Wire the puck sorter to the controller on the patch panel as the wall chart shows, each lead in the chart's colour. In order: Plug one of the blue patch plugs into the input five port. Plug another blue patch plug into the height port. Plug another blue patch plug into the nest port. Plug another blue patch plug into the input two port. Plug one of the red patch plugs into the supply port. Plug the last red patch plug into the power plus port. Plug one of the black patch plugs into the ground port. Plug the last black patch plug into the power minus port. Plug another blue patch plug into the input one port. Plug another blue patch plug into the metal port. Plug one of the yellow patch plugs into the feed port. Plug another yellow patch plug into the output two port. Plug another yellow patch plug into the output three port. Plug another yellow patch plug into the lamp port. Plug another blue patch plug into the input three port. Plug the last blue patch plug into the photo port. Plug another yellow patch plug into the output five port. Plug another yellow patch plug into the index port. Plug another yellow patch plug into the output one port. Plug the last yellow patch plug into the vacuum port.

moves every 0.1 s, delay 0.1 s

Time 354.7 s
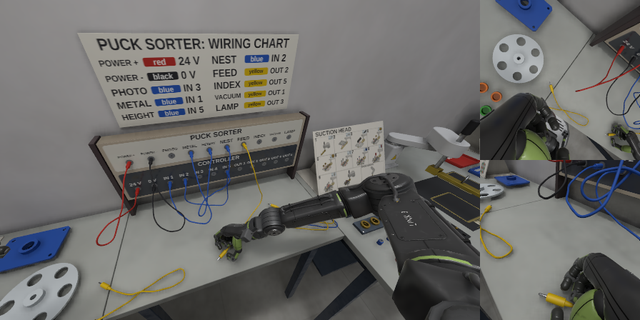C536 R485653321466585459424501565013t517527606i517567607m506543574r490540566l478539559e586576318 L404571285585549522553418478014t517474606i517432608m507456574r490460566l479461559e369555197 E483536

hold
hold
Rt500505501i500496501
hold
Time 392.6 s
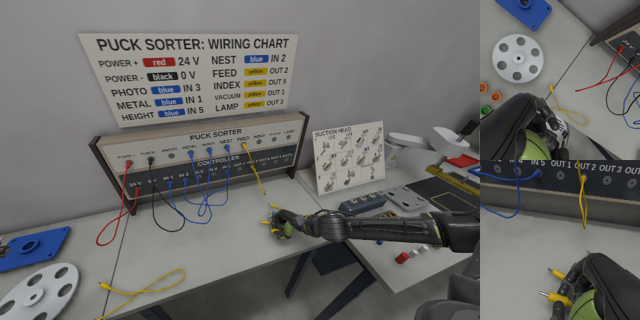C536 R530646339448585489481500598000t518535606i519555608m506544564r491541557l479541552e619568289 L404571285584549522553418478014t517474606i517432608m507456574r490460566l479461559e369555197 E483536

R501491499500501500500
R503482499499504500500
R509468501497511500500m500501500r500502499
R515456501494520500500
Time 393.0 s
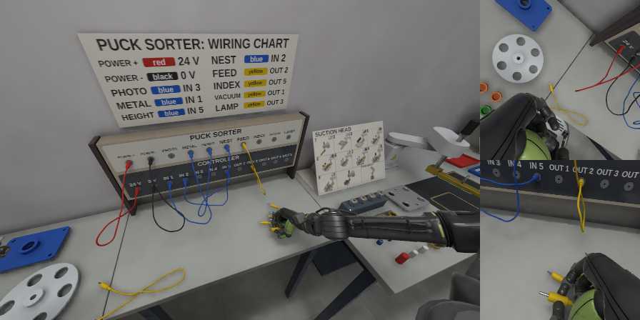C536 R531641339447585491485502599000t518535606i519555608m506545563r490542557l478542552e621565286 L404571285584549522553418478014t517474606i517432608m507456574r490460566l479461559e369555197 E483536

R520450502491529500500
R521450506489535501500
R516461518489537503500
R507475533489538504500e486499529 Le500499500
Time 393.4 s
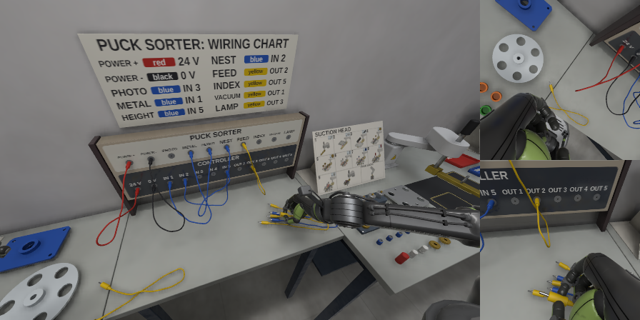C536 R539619344445583506535517592001t518535606i519555608m506545563r490543556l478542551e623560282 L404571285584549522553418477014t517474606i517432608m507456574r490460566l479461559e369555198 E483536

R497490549489539506500e472503550
R491500561491539507500e463506557
R488506563492538508500e457507555
R487505560494536508500e455507548
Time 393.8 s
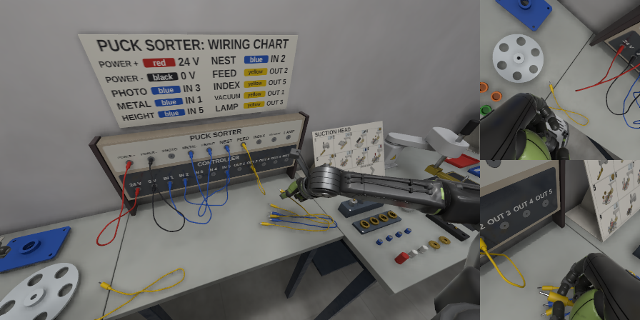C536 R537618364445580523572532562001t518535606i519555608m506545563r490543556l478542551e609562303 L404571285584549522553418478014t517474606i517432608m507456574r490460566l479461559e369555197 E483536

R488503553496529507500e457507539
R488503546498521505500e462505530
R488503539500512503500e466504524
R488503532
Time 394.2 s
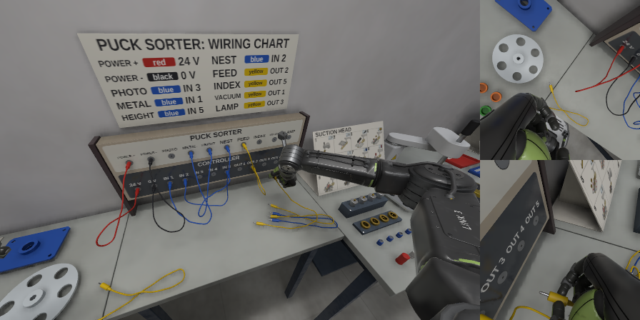C536 R531620388449577539586543528001t518535606i519555608m506545563r490543556l478542551e593564316 L404571284584549522553418478014t517474606i517432608m507456574r490460566l479461559e369555196 E483536

R492503522
R495501514
R498500506
hold
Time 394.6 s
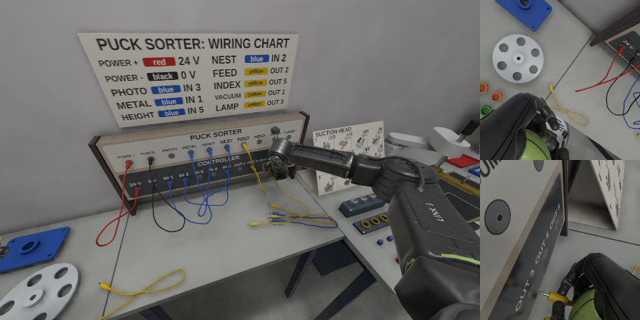C536 R529621395449577539586543528001t518535606i519555608m506545563r490543556l478542551e588565319 L404571284584549522553418478014t517474606i517432608m507456574r490460566l479461559e369555196 E483536

hold
R500502500
R499504502
R499503503
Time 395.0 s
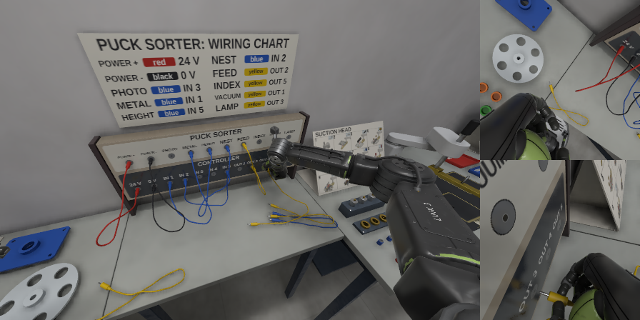C536 R528621396449577540586542528001t518535606i519555608m506545563r490543556l478542551e587566320 L404571284584549522553418478014t517474606i517432608m507456574r490460566l479461559e369555197 E483536

R499500504
R500499504
R500498504500501500500
R499496503499502500500
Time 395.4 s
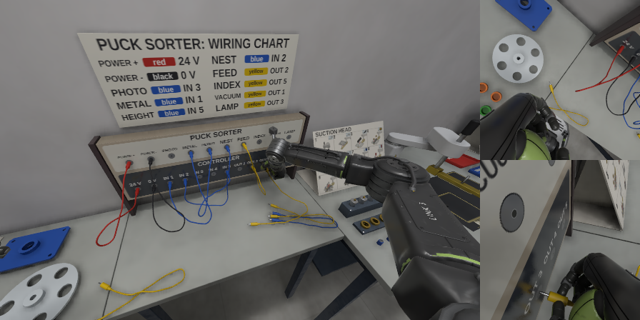C536 R528622398450577540586542528001t518535606i519555608m506545563r490543556l478542551e585566320 L404571284585549522553418478014t517474606i517432608m507456574r490460566l479461559e369555196 E483536

R499495502499503500500
R500494503499504500500
R499494504499503500500
hold
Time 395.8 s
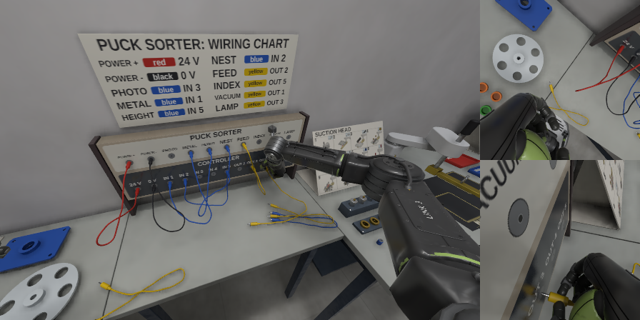C536 R527621398452578540588542523000t517535606i519556608m506545563r490543556l478542551e583566322 L404571285584549522553418478014t517474606i517432608m507456574r490460566l479461559e369555197 E483536

R500495503
R500496503
hold
hold
